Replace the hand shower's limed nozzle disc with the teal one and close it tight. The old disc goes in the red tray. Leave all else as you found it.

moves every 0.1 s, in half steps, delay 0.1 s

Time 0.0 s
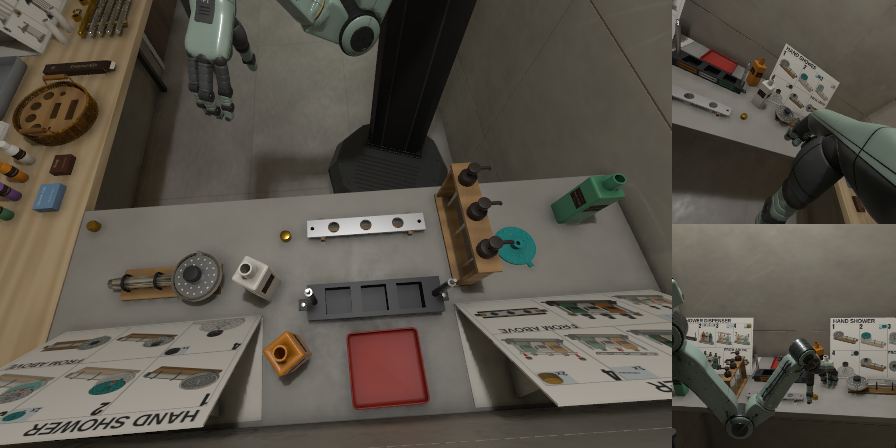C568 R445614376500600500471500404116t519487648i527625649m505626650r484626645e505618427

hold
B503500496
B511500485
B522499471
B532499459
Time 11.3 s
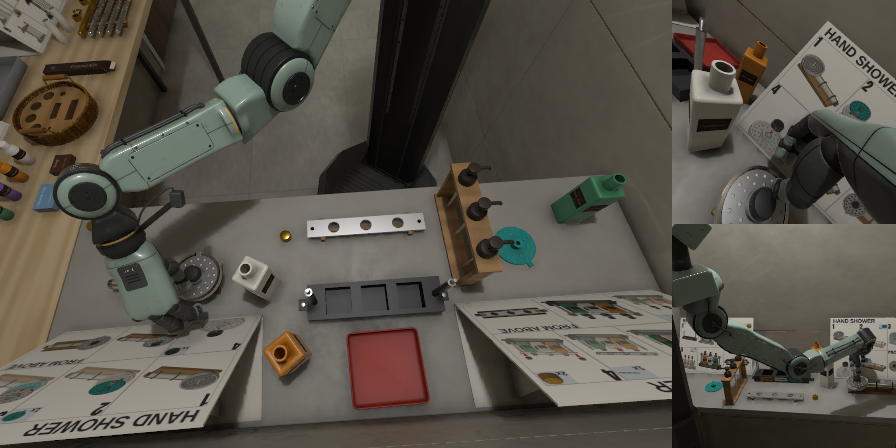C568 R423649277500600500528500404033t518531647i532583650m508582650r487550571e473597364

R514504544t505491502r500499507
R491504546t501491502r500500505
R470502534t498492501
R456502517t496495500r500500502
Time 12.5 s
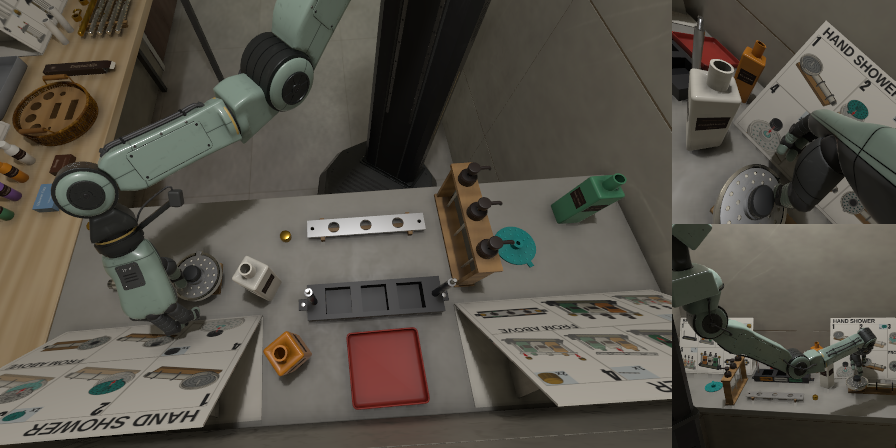C568 R424649278500600500527500404035t514533647i531587650m508586650r487549579e473596364

R521506547t511496502
R496506550t507491502
R471504538t502489502
R454502518t498490501
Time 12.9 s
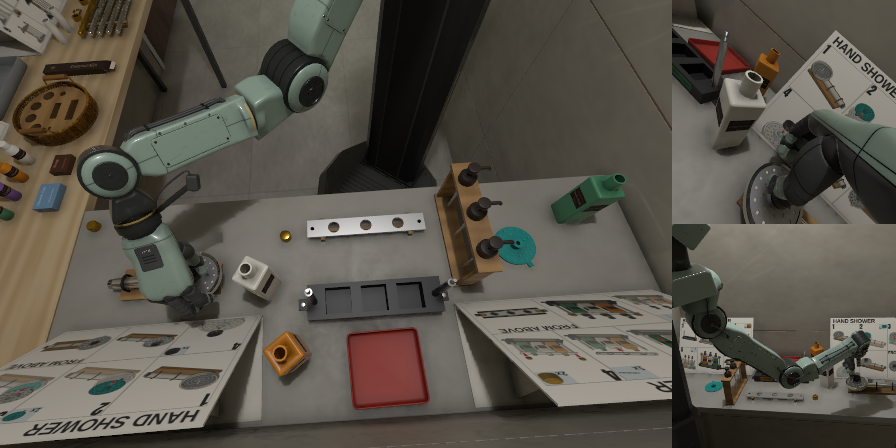C568 R423649286500600499527499404040t527527648i531587650m508586650r487549579e475602369

R454500494t494492501
R463498472501500502500t492497500
R484498460t492501500
R506498457t494505499
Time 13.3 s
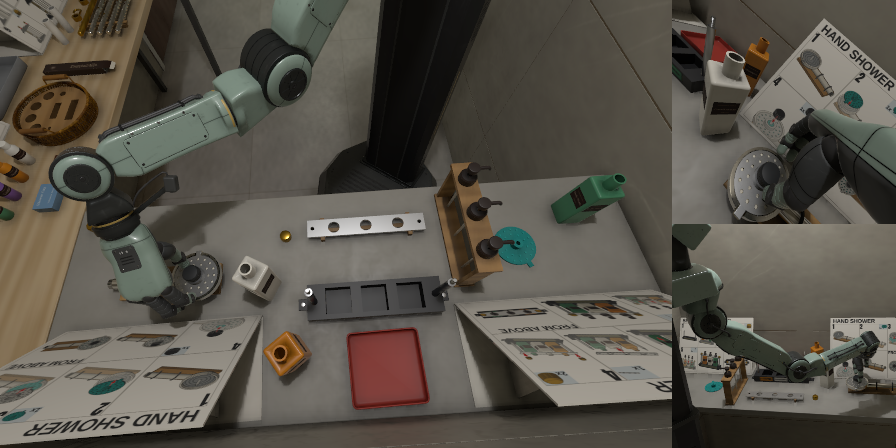C568 R416650282500600500527500404053t520515649i531587650m508586650r487549579e468594365

R530498466t497508499
R546498482t501510499
R550500508t507509500
R544502530t512506501
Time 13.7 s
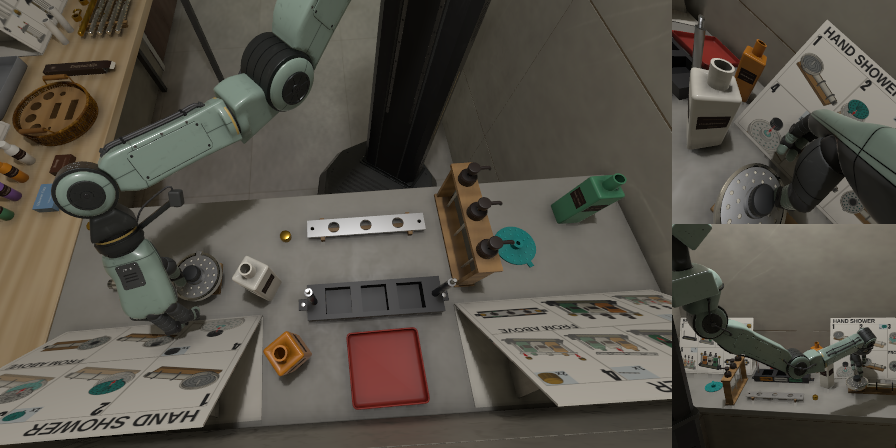C568 R423649278499600499528500404035t508533646i531587650m508587650r487549579e472596364

R527502545t514499502
R500502552t513490502
R472504540t506487502
R453504521t501486502
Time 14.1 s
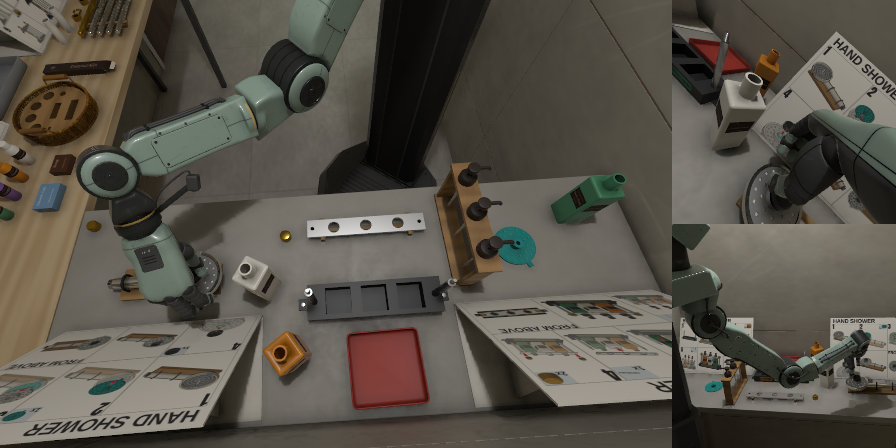C568 R422649286500600500527500404040t530527648i531587650m508587650r487549579e475602369

R452504495t496489501
R461502473t494493501
R484498460t493500500
R506498457t492505500
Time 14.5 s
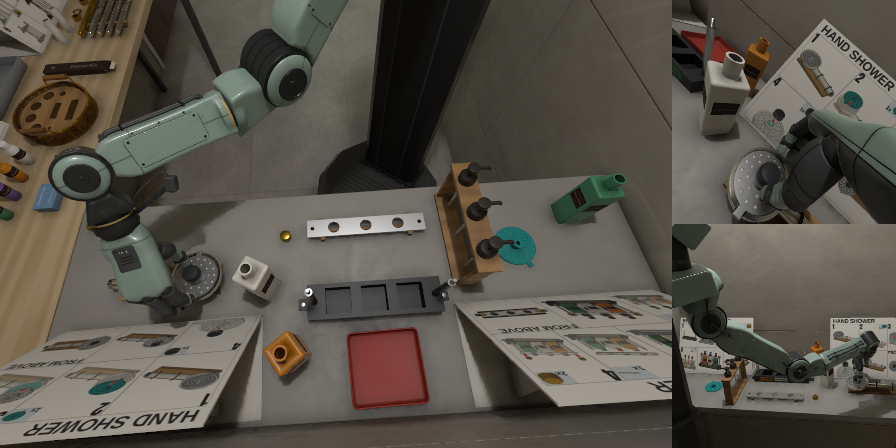C568 R416649282500600500527500404054t522513649i531587650m508587650r487549579e468594365

R528500467t495508499
R547502483t500509499
R550502508t505507500
R543504533t509501501
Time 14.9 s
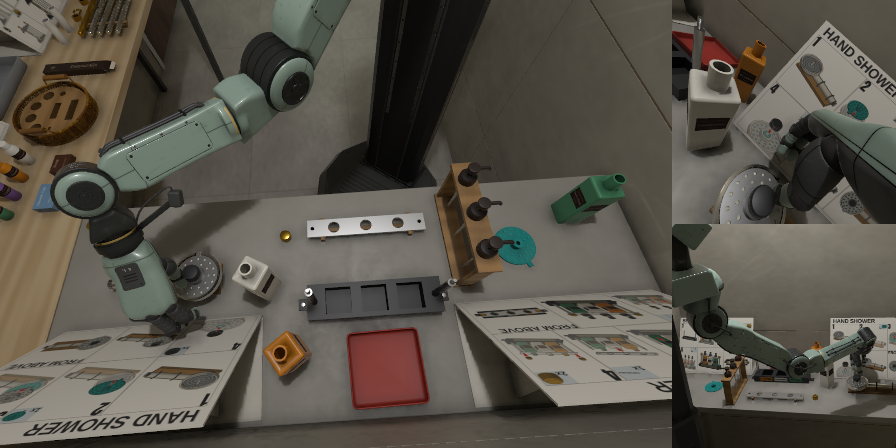C568 R423649277499600500527500404038t513530647i531587650m508587650r487549579e473596364

R519504548t508495502
R493504549t504491501
R468502535t500491501
R458502520t497493500
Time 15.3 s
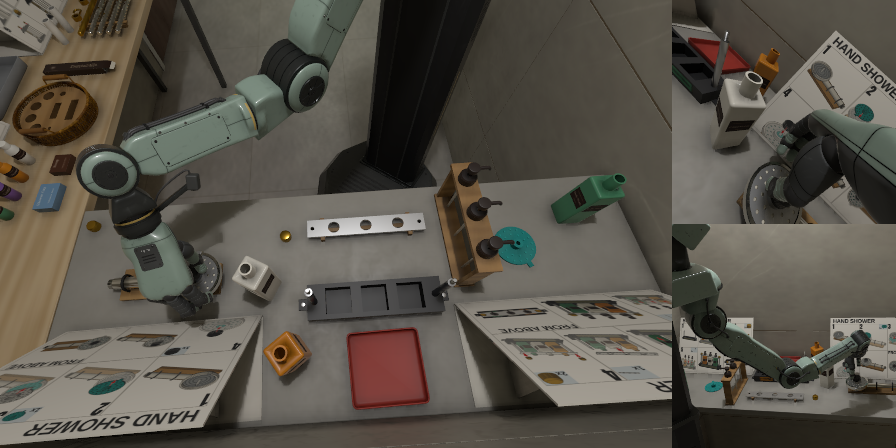C568 R423649286500600500527500404045t525523649i531587650m508587650r487549579e475602369

R470502517t495497500
R486502518t496500500
R498500514t498503500
Rt499505500
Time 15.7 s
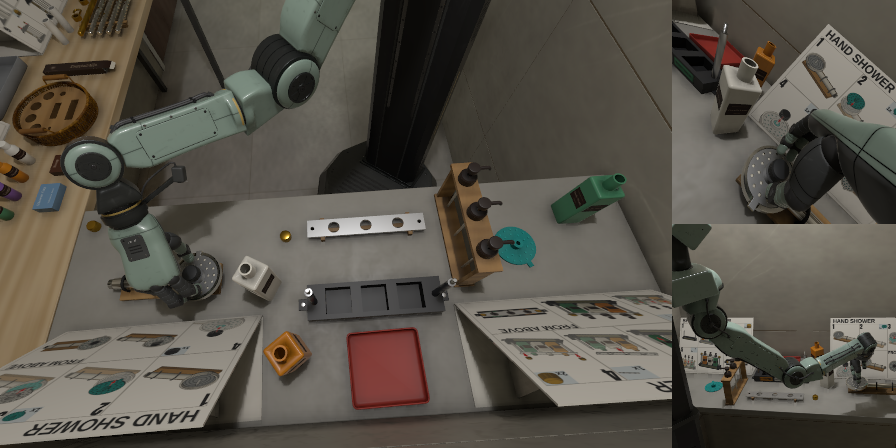C568 R419649289500600500527500404046t520521649i531587650m508587650r487549579e472600370

Rt499505500
Rt500502500i500498500m500498500
Rt500504500i500495500m500495500
R500500500t500505500i500495500
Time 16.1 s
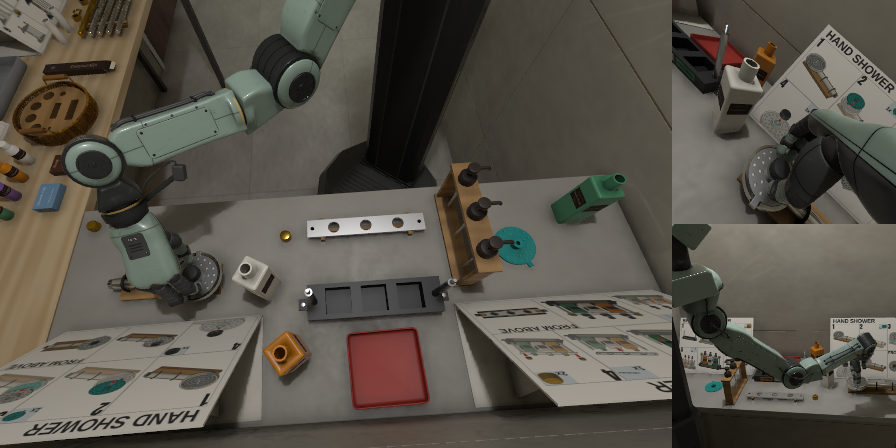C568 R419649289500600500527500404040t520525649i531584650m508584650r487549579e472601370

Rt500505500i500495500m500495500
Rt500505500i500495500m500495500
Rt500505500i500495500m500495500
Rt500500499i500495500m500495500
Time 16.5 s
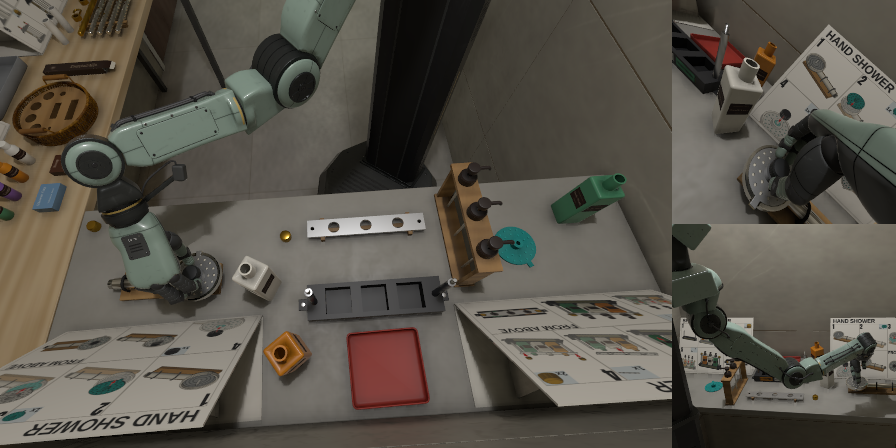C568 R419649289500600500527500404028t520531649i531578650m508577650r487549579e472601370

Ri500499500m500495500
Rt500509498i499497499m500498499r500500499
Rt501517497i499494498m500496498r500500496
Rt501517497m500496497
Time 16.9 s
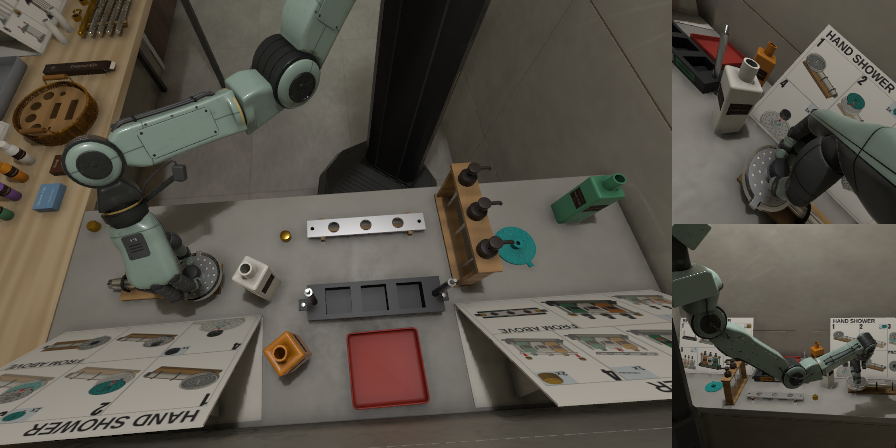C568 R419649289500600500527500404025t519532648i531577650m508576650r487549577e472601370

R500494500t501514497m500495497r500500496
R500490500i499493498r500500497
R500482500r500500497
R500478500r500501497
